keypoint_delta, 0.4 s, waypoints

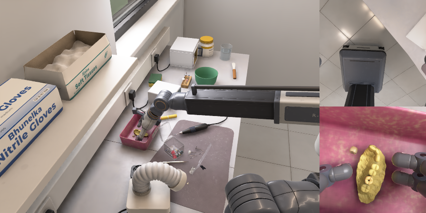R -114 845 897, -46 86 20, 18 -12 97, 43, tips 0 -31 130, 12 29 131, -12 29 131. L 124 608 232, 0 100 0, -46 0 89, 126, tips 0 75 145, 12 -74 147, -12 -74 147. Camera 856, -2 61 79, 100 3 0

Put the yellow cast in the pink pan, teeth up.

R499472500503501499501501499t500501500i500500500m500500500 L500500500
